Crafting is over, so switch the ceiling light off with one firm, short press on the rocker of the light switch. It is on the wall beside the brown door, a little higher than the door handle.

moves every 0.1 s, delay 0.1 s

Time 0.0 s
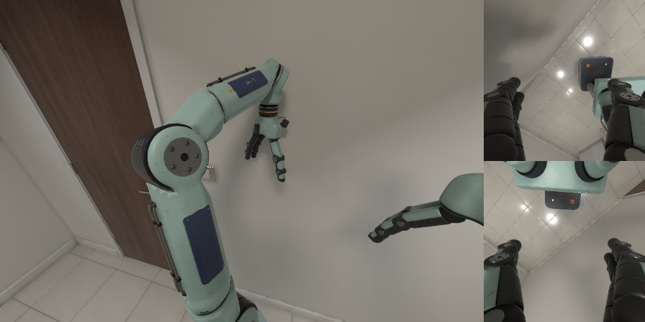C529 R581569281500600500450500587152t500408677i515590678m485590678e564528198 L520573375500600500550500413152t500592677i515409678m485409678e470531307

hold
L492505500503499498500
L480513501507498495500
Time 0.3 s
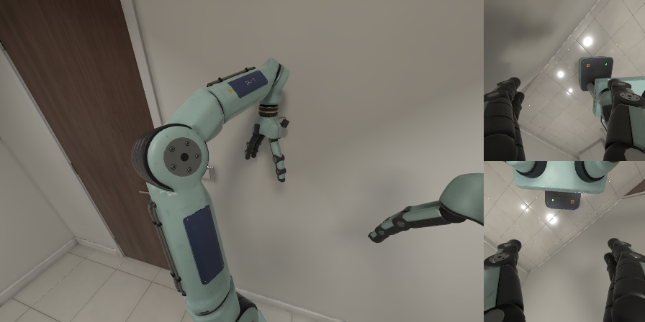C529 R581569281500600500450500587152t500408677i515590678m485590678e564528198 L520573375500600500550500414152t500592677i515409678m485409678e470531306

L467520502510498492500
L460526502512497490500e457508455
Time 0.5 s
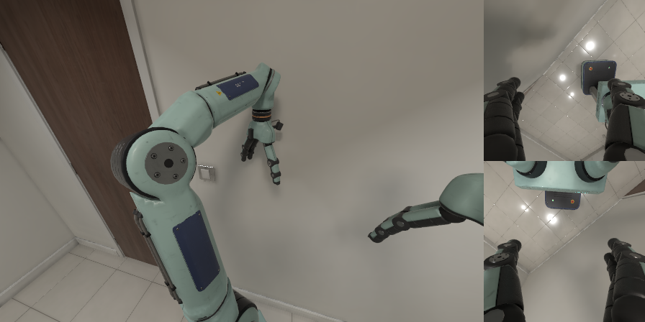C529 R581569281500600500450500586152t500408677i515590678m485590678e564528198 L515577375504600506552503414152t500592677i515409678m485409678e466531301

L457529502514496489500
L455530502516496488500
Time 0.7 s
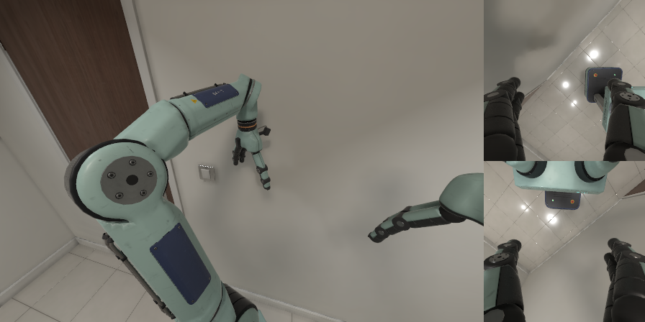C529 R581569281500600500450500586152t500408677i515590678m485590678e564528198 L506583376512598516554507416152t500592677i515409678m485409678e457532292

L453530502516496488500
L452530502516496488500
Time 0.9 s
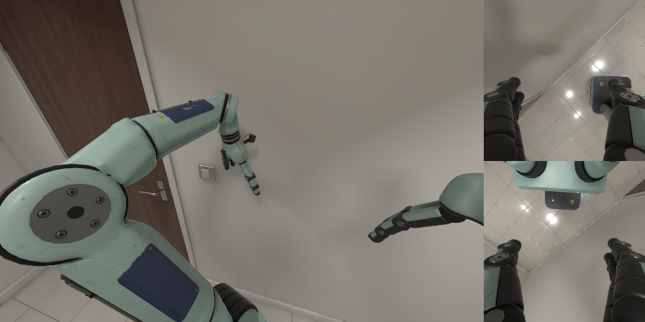C529 R581569281500600500450500586152t500408677i515590678m485590678e564528198 L499588377517595524556511418152t500592677i515409678m485409678e448536281

L451531503516496488500
L451533503516496488500e457540457
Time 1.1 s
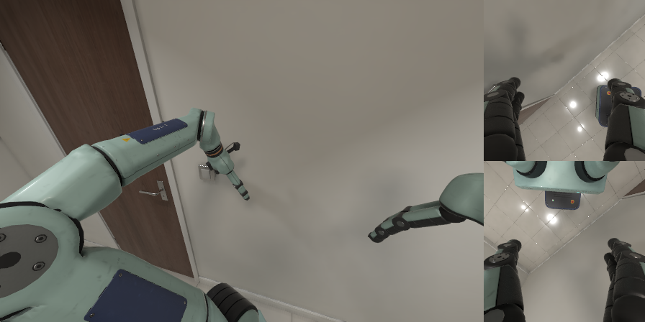C529 R581569281500600500450500587152t500408677i515590678m485590678e564528199 L489594378525590535560515421152t500592677i515409678m485409678e439541271

L451533503516496488500
L453533503516496488500
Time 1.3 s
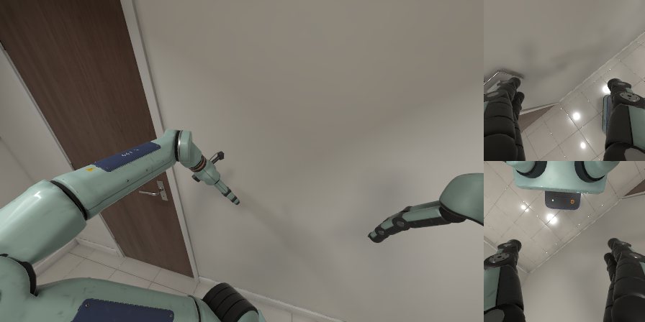C529 R581569281500600500450500587152t500408677i515590678m485590678e564528199 L476603379533581549564518426152t500592677i515409678m485409678e430549262

L459529503514496490500
L469523502511497493500
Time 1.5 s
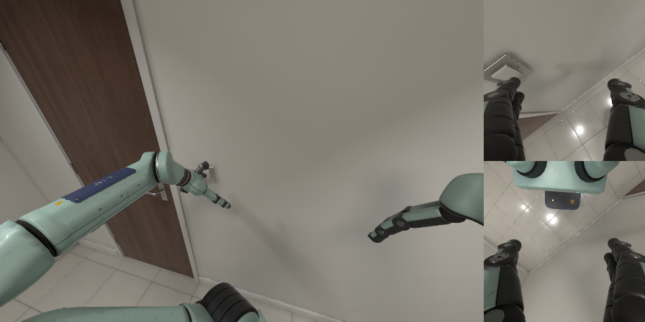C529 R581569281500600500450500587152t500408677i515590678m485590678e564528198 L467609380539572558568521430152t500592677i515409678m485409678e422560254

L480516501507498496500
L491509500503498498500
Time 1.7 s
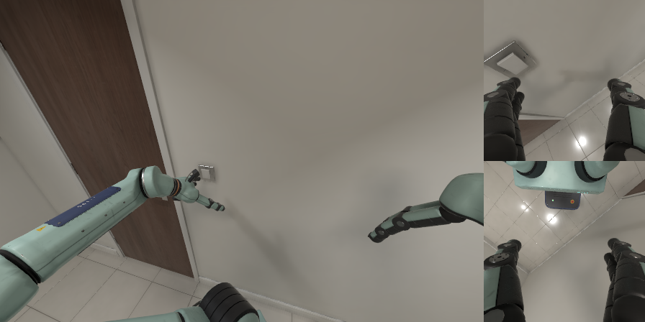C529 R581569281500600500450500587152t500408677i515590678m485590678e564528198 L461614380541565564570522432152t500592677i515409678m485409678e416568250

L498504499
hold
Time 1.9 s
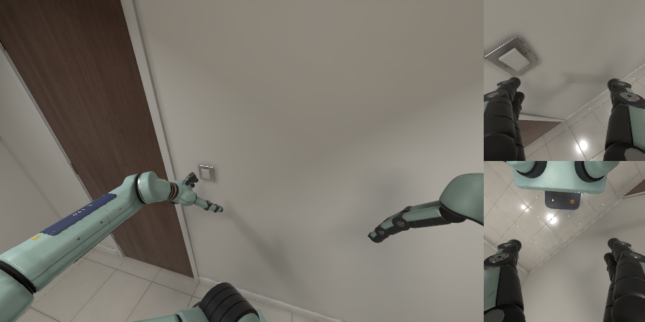C529 R581569281500600500450500587152t500408677i515590678m485590678e564528198 L460615380541564565571522434152t500592677i515409678m485409678e415572248

hold
hold
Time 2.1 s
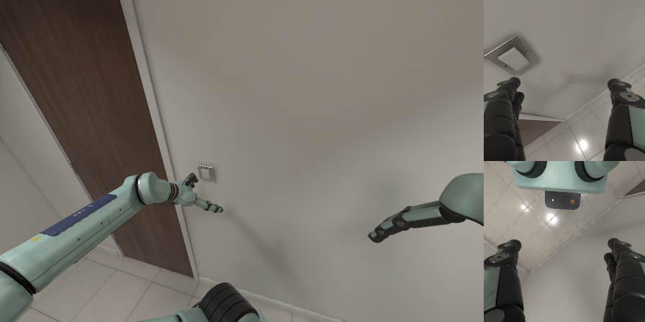C529 R581569281500600500450500587152t500408677i515590678m485590678e564528198 L460615380541564565571522434152t500592677i515409678m485409678e415571248

L504499513
L509499526
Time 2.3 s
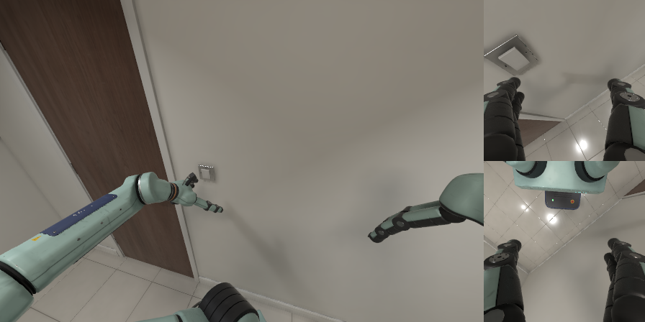C529 R581569281500600500450500586152t500408677i515590678m485590678e564528198 L460615381540564565572522434152t500592677i515409678m485409678e415571248

L511500532e496488534
L510500530501500500500e497490532
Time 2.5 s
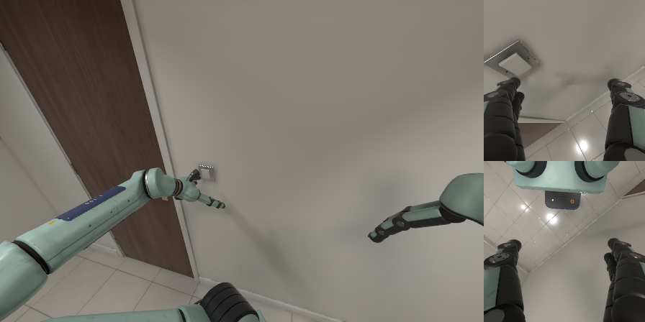C529 R581569281500600500450500586152t500408677i515590678m485590678e564528198 L462615387541564565571522434152t500592677i515409678m485409678e415568253

L508499525
L506499519
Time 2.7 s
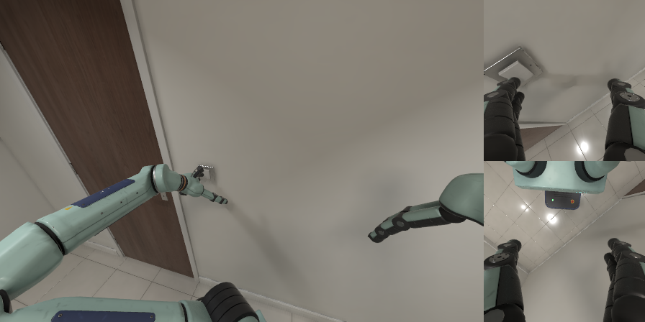C529 R581569281500600500450500586152t500408677i515590678m485590678e564528198 L464615394541564565571522433152t500592677i515409678m485409678e414566261

L504500513
L502500507
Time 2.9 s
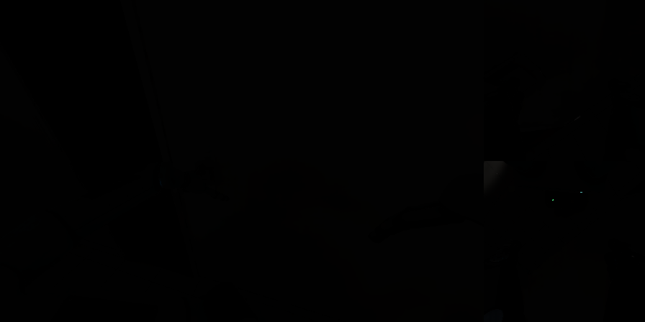C529 R581570281500600500450500586152t500408677i515590678m485590678e564528198 L465615397541564566572522434152t500592677i515410678m485409678e414564266

L500501497
L496501485
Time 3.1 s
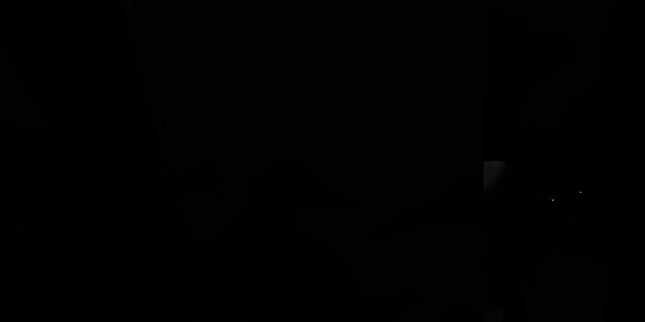C529 R581569281500600500450500586152t500408677i515590678m485590678e564528199 L465615398540563567572523435152t500592677i515412679m485409678e415563267

R500500500 L491496467
L487489455
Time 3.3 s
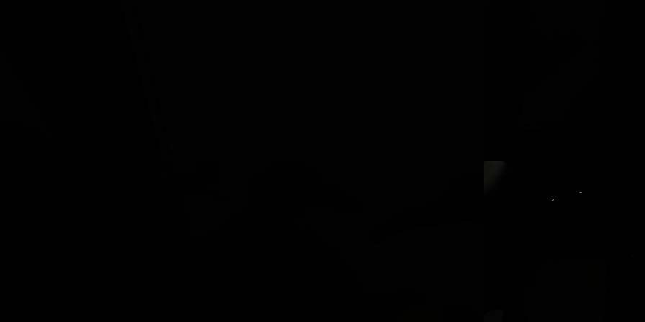C529 R581570281500600500450500587152t500408677i515590678m485590678e564528198 L464615393540563566572523434152t500592677i515410678m485409678e414565262

L486481452
L487474455e506521455
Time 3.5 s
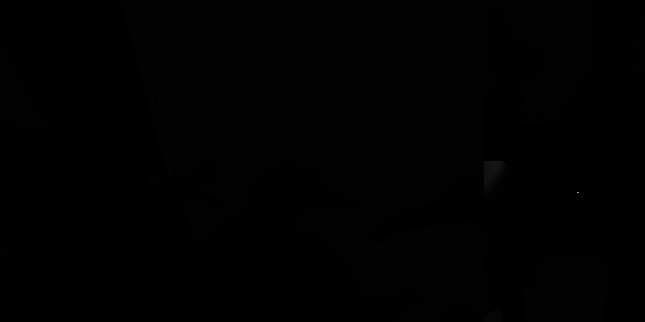C529 R581569281500600500450500587152t500408677i515590678m485590678e564528199 L461612383540563566572523434152t500592677i515410678m485409678e415568253

L489472462
L492475471
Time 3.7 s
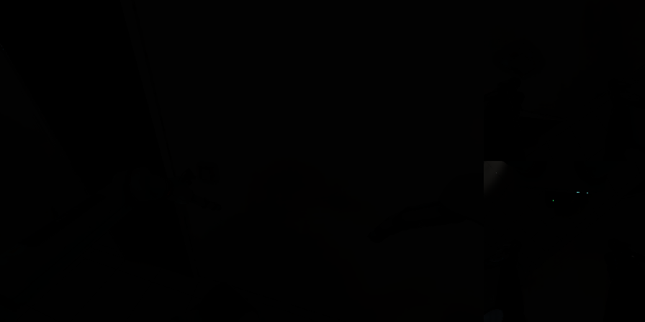C529 R581569281500600500450500586152t500408677i515590678m485590678e564528198 L458606374540563567572523435152t500592677i515410678m485409678e417573242

L496484484
hold
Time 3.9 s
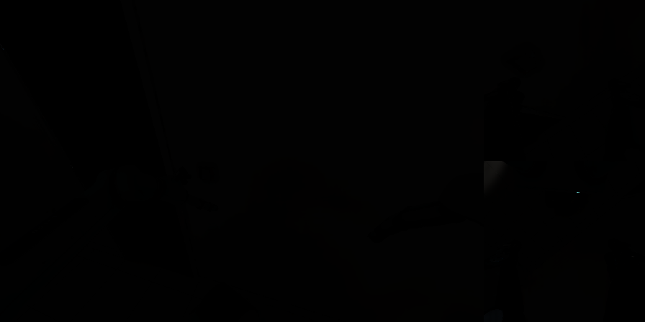C529 R581569281500600500450500586152t500408677i515590678m485590678e564528199 L457601369540563567572523434152t500592677i515410678m485409678e418575237

L499500500
hold
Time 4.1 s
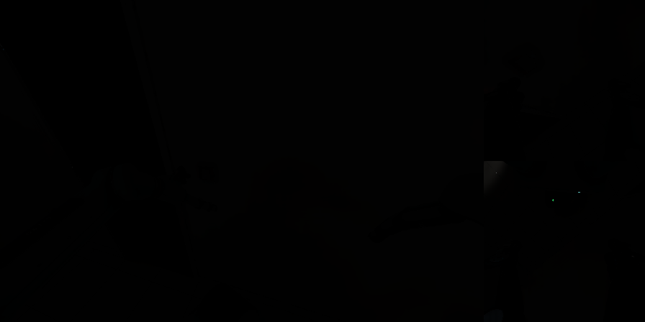C529 R581569281500600500450500586152t500408677i515590678m485590678e564528198 L457601368540563566572523434152t500592677i515410678m485409678e419575235

hold
hold
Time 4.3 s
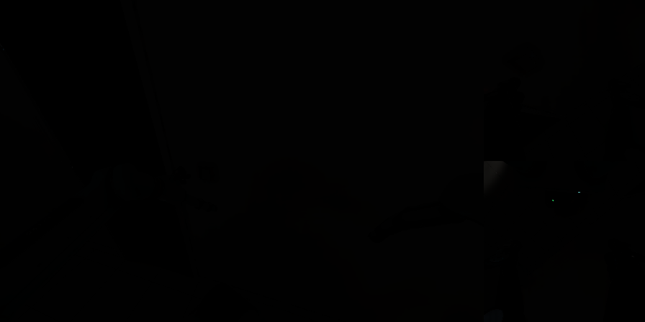C529 R581569281500600500450500586152t500408677i515590678m485590678e564528198 L457601368541563566571523434152t500592677i515410678m485409678e419575236

hold
hold
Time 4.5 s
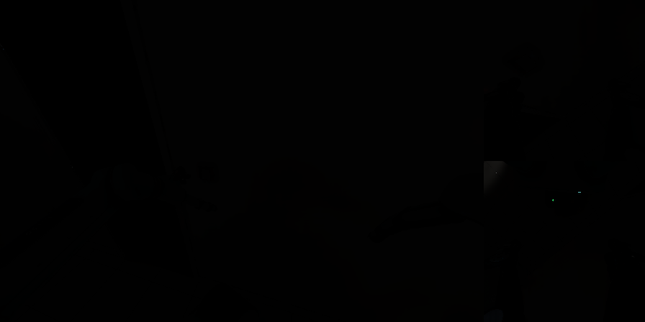C529 R581569281500600500450500586152t500408677i515590678m485590678e564528198 L457601368541563566571523434152t500592677i515410678m485409678e419575236

hold
hold
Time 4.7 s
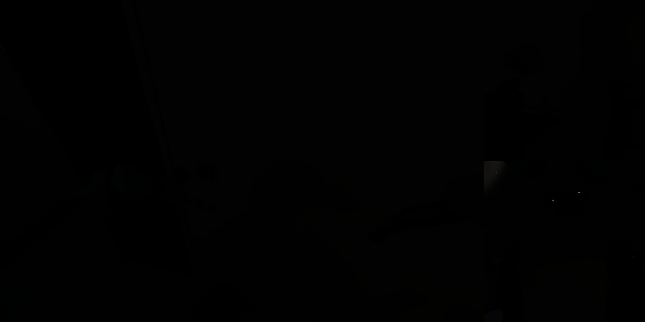C529 R581569281500600500450500586152t500408677i515590678m485590678e564528198 L457601368541563566571523434152t500592677i515410678m485409678e419575236

hold
hold
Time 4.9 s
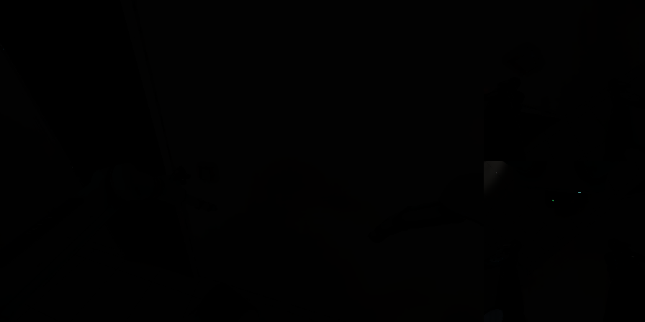C529 R581569281500600500450500586152t500408677i515590678m485590678e564528198 L457601368541563566571523434152t500592677i515410678m485409678e419575236

hold
hold
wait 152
done
